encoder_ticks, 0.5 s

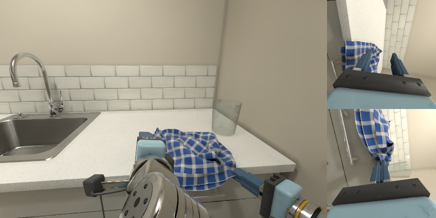R joints -24 55 63 90 33 15 7, 221 397 913, -37 93 -7, -3 7 100, 3. L joints 47 -82 6 126 -63 63 -54, -43 413 1005, -15 97 -22, 13 23 96, 56. Torso joints 254. Camera -20 93 1204, 9 95 -29, 100 -9 0
1778,2673,2764,3073,2421,2217,2129,3,2585,1115,2120,3478,1336,2766,1428,56,254

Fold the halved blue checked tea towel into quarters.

1778,2674,2765,3074,2421,2217,2129,0,2227,1093,2345,3597,1112,3079,1671,56,254
